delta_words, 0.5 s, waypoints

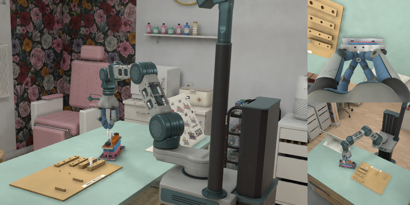R -218 512 1912, 1 100 -1, 80 0 60, 8, tips 0 -14 157, 13 0 157, 0 13 157, -13 0 157. Base. Camera 1522, 1 20 98, 100 -3 0

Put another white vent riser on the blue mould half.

R right 3 down 25 away 19 tipaway 0 close 8t500509496i487500493m500486492r514500492 B500500500
